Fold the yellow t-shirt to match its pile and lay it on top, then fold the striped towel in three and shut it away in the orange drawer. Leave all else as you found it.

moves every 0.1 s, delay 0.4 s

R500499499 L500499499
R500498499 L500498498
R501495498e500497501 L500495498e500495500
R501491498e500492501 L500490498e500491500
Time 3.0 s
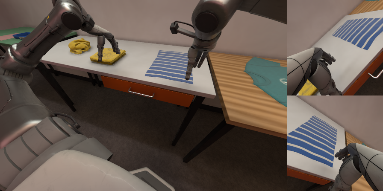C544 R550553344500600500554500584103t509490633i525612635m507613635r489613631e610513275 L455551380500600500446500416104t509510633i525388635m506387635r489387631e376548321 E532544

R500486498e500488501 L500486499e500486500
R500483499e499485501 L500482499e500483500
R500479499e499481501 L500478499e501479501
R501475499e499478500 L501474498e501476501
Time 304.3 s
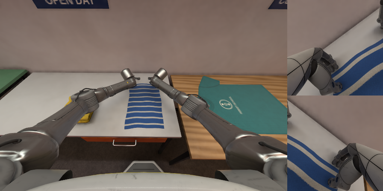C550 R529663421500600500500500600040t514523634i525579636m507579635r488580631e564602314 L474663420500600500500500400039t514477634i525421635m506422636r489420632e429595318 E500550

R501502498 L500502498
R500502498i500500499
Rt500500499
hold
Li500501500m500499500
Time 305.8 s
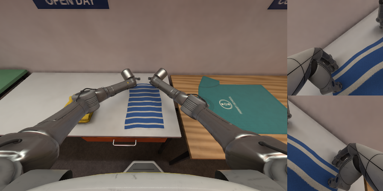C550 R528664422500600500499500600039t514523634i525578636m507579635r488580631e564602315 L474664420499600500500500400039t514476634i525422635m506421635r489420632e430596319 E500550

R501503495t502523493i499485496m500493498r500497500 L500503494t502476493i499515497m500507498r500503500
R501502494t501516495m500494499r500497500 L500502494t501484495i499512497m500506499r500503500
R500501494t499509498i500493499m500495500r500496500 L499501494t499491498i499507499m500505500r500504500
R500500494t499505499m500496500r500496500 L499501494t499494499i499506499m500505500r500504500
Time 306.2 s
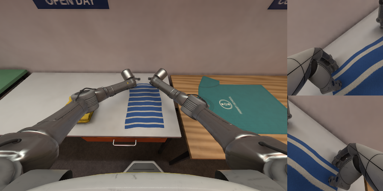C550 R528664421500600500499500600029t515531633i524575635m507577635r488574631e564602315 L474664420500600500500500400028t516468633i525424635m506424635r489426632e429595319 E500550

R500500494t499506498i499494499m500496500r500496500 L499501495t499494498i499507498m500504499r500504500
R500501495t499508498i499492499m500495500r500496500 L499501495t499493497i500509497m500505499r500504500
R500501495t499508497i499492498r500496500 L499501495t499492497i500510497r500504500
R500501495t500509497i499491498m500497500r500497500 L500501495t499492497
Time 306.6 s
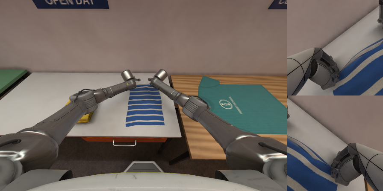C550 R529664419500600500499500600002t519548629i524564633m507569633r488570631e566604313 L474664418499600500500500400001t519451628i524435633m506431634r489430632e427596318 E500550

R500502494t500510496i499489497m500496499r500496500 L500501495t499492497m500504499r500502500
R501502494t500511496 L500502494t500491497i498511497r500502500
R501502495t500511495r500497500 L499502495t500491497m500504499
R500502496t500512495i499488496m500496499 L499502496t500490496m500504499r500502500
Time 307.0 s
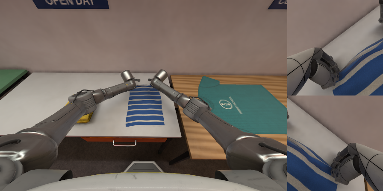C550 R529664418500600500499500600000t519548630i524563634m507565633r488565631e567605312 L474664416500600500500500400000t519450629i525435634m506434634r489435632e426597317 E500550

Rt500512495 Lt500489496i499512496m500505499
Rt500513495r500499500 Lt500489496i499513496r500502500
Rt500513495r500499500 Lt500489496
Rt500513495i498488496m499495499 Lt500488494i498514495m500505498r500502500
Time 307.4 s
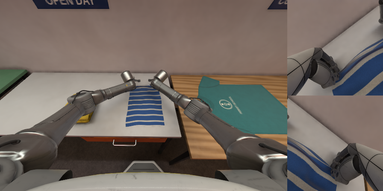C550 R528664417500600500499500600000t518548630i524563634m507563633r488562631e568606312 L474664415500600501500501400000t519450630i524435634m506436634r489437632e424597317 E500550

Rt500513495r500499500 Lt500488494
Rt501514494i498487495r500499500 Lt500488494m499506498
Rt501514494m500495498r500498500 Lt500487494
Rt501514494i498486495 Lt500487494
Rt501514494 Lt500487494
Rt501514494m500495498 Lt500487494
Rt501515494 Lt500487494
Rt501515494 Lt500487494
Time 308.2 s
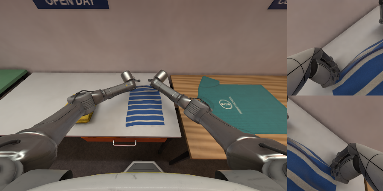C550 R528664417500600500499500600000t518548631i525563635m506562634r489559631e568606312 L474664415500600501500501400000t519450630i524436635m506438634r489440632e424597317 E500550

R501500498t501515494 L499500498t500487494
R501497497t501515494i497486495m500494498r500499500 L499497497t500487494
R501491496t501515493 L499491496t500487494
R501485494500501500500t501515493i497485494 L499485494t500487495r500501500
R500481491t501516493m500494497r500499500 L500481490500500499500t500487494
R500480488t501516493i497485494 L501480487t500487494i498515495
R501481485t501516493 L500481484t500487494
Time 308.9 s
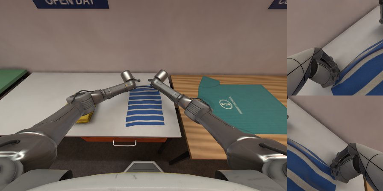C550 R529663416500600500499500600000t518549631i526563635m506562635r489558631e569606311 L474663414499600500500500400000t519450630i524436635m506440633r489440632e424597316 E500550

R501483483t501516493 L501483482499500500500t500487494e487495499
R500486481t501516493e512502496 L501486480t501486494m500503499r500501500
R501487480t501516493 L501487479t501486493
R501490479t501516493 L501489478t501486493
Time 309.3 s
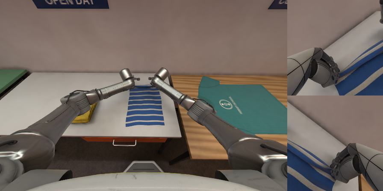C550 R529656412500600500500500600000t518548631i525562635m506562635r489557631e573607310 L474656411500600500500500400000t519450630i524436635m506440633r489441632e418596315 E500550

R501491479t501516493i497484494m500494497 L500491477t501486493i498516494
R501493478t501516492 L501493476t501486493
R501495477t501516493 L501495476t501485493
R501497477t501517493 L501497476t501485493
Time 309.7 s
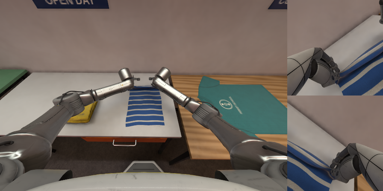C550 R529650405500600500500500600000t518549631i525563636m506562635r489557631e579609306 L474650402500600500501500400000t519450631i524436635m506441633r489442632e411596314 E500550

R501498477t501517493 L501498476t501485493
R502500477t501517493m500493498r500499500 L501500476t501485493r500501500e492503494
R501501477t501517492 L501501476t501485493
R501503478t501517492i498483493m500493497 L501504476t501485493
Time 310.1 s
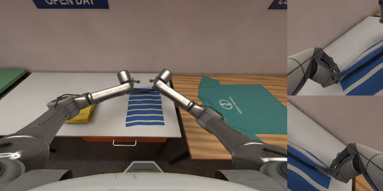C550 R530648396500600500500500600000t518548632i525562636m506561634r489557631e584613302 L474648393500600500501500400000t519450631i524437636m506441633r489442632e406597310 E500550

R501505478t501518492m500493497r500499500 L501506476t501485493
R501508478t501518492e507506488 L501507477t501485493
R501511479t501518492 L501510478t501485493
R501513482t501518492i496484494 L500513481t501485493
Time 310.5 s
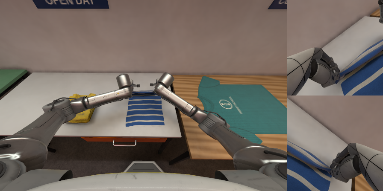C550 R530648387500600500500500600000t518548632i525562636m506561635r489556631e587617296 L475648383500600500500500400000t519450631i524437636m506441633r489443632e402599307 E500550

R501516484t501518492m499492497 L500516483t501485493
R501516488t501518492 L500516487t501485493
R501517491t502519491 L501517490t501485493
R500514494t502519491i497484493r500499500 L500514494t501485493e501504497
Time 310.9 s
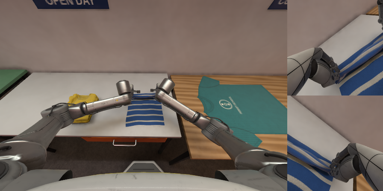C550 R530651379500600500500500600000t518548632i526561636m507561635r489555631e591620290 L475651375500600500500500400000t519450631i524437636m506441633r489443632e399604302 E500550

R500511496t502519491 L500511496t501485493
R500505498t502519491 L500505498t501485493
Rt502519492 L500502498t501485493
Rt502519492 Lt501485493
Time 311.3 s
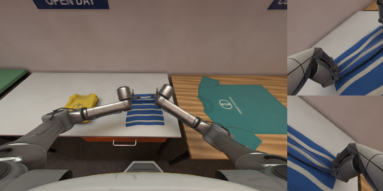C550 R531659374500600500500500600000t518548632i525561636m506559635r489555631e591624285 L476659369500600499500499400000t519450631i524437636m506441633r489443632e399608298 E500550

R500500499t502519491 Lt501485493
Rt502519491m500493497 Lt501485493
Rt502519491i497484494 Lt501485493
Rt502519491 Lt501485493
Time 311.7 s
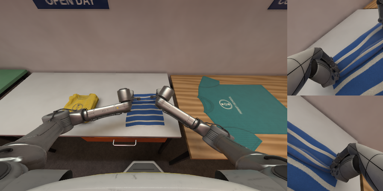C550 R531661373500600500500500600000t518548632i525561636m506559635r489554631e591625284 L475662369500600499500499400000t519450631i524437636m506441633r489443632e399609297 E500550

Rt502519491 Lt501485493m501503499
R501498498t501515493i498486494m500495497r500501500 L500499498t500489495i499513495m501502499r500499500
R501498496t500506498i499492497m500497499r500503500 L500498496t499499500i500508498m500499501r500497500
R500498494t498493501i500501499m501503500r500508500 L500497495t498512503i500499500m500494502r500491500
R500497494t498492502m501501500r500506500 L500497495i500501500m500497502r500495500
R500498495t498488502i500507501m501504500r500506500 L500498495t497514503i500495500m500494501r500494500
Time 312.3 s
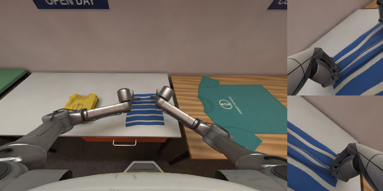C550 R531662373500600500500500600000t518548633i525560636m506559635r489554631e591625284 L475662369500600499500499400000t519450631i524437636m506441633r489443632e399609297 E500550

R500499495t499495501i500502501m500501500r500502500 L500499495t499505501i500498500m500499500r500499500
R500499495t499495500i500504500m500504500r500504500 L500499494t499504501i500496500m500496500r500496500
R500499495t500500499i500501500m500501500r500501500 L500499494t500500499i500499500m500499500r500499500
R500499495t499497500i500504500m500504500r500504500 L500499494t499503500i500496500m500496500r500496500
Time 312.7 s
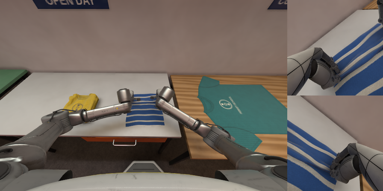C550 R531661371500600500500500600002t517542634i525560635m507561635r489561631e592625283 L475661367500600500500500400007t517460633i525437635m506437635r489436632e398609297 E500550

R500499494t500499500i500501500m500501500r500501500 L500500495t500501500i500499500m501500500r500500499
R500499494t499496500i500504500m500504500r500504500 L500500495t499504500i500497500m500497500r500497500
R500499495t500499500i500501500m500501500r500501500 L500499495t500501500i500499500m500499500r500499500
R500499495t499496500i500504500m500504500r500504500 L500499495t499504500i500496500m500496500r500495500
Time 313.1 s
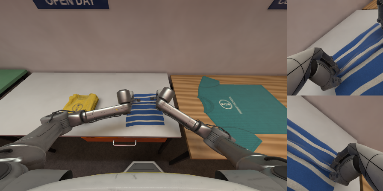C550 R531661370500600500500500600010t516537634i525564635m507564635r489564631e592626282 L475661366500600499500499400015t516465634i525434635m506434635r489433632e398609296 E500550

R500499494t500499500i500501500m500501500r500501500 L501499495t500501500i500499500m500499500r500499500
R501500494t499496500i500504500m500504500r500504500 L501499494t499504500i500496500m500496500r500496500
R501500495t499494500i500506500m500506500r500507500 L500499494t499506500i500494500m500494500r500494500
R500499494t498490500i500509500m500509500r500510500 L500499493t499509500i500491500m500490500r500491500
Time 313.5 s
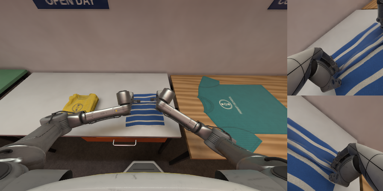C550 R531661368500600500500500600016t516534634i525567635m507567635r489567631e592626281 L475661364500600499500499400020t516468634i525431635m507431635r489431631e397610295 E500550

R500499491t498489500i500511500m500511500r500511500 L500499491t498510500i500490500m500489500r500489500
R500499488t498489500i500511500m500511500r500511500e505500496 L500499489t498511500i500489500m500489500r500489500
R500499486t498489500i500511500m500511500r500511500 L500499486t498510500i500491500m500491500r500491500
R500499485 L500499485t499506500i500494500
